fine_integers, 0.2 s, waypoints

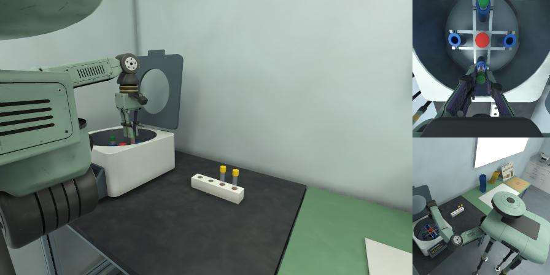R 656 224 184, 0 0 -100, 98 -18 0, 18. Base. Camera 68 -323 385, 89 36 -27, 38 -92 2
65626,22402,18421,-24087,-20143,-21,1811,0,0,0

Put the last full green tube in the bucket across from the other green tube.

65722,22376,17321,-24093,-20165,69,0,-54,-21,0
